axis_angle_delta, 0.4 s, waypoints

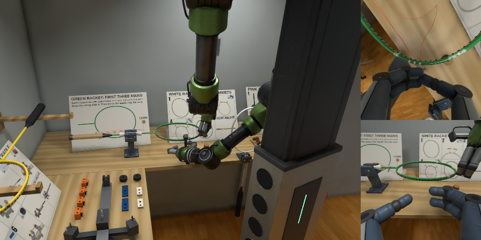R 414 97 911, 92 -30 -24, -28 -95 10, 29, tips 0 -23 130, 12 22 131, -12 22 131. L 466 -72 898, -7 16 -98, 52 -84 -18, 0, tips 0 5 128, 12 -4 130, -12 -5 130. Base. Camera -555 660 1561, 79 -45 -42, -48 -87 3

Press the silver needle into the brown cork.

right gripper: 2.9; thumb: 0.0 0.0 -0.1; index: 0.0 0.0 0.0; middle: 0.0 0.0 -0.1
left position: 0.5 0.2 0.0; rotation: 0.01 -0.73 0.68 0.1; thumb: 0.0 -0.2 -0.1; index: 0.0 0.2 -0.1; middle: 0.0 0.1 -0.2
base: 0.0 0.0 0.0
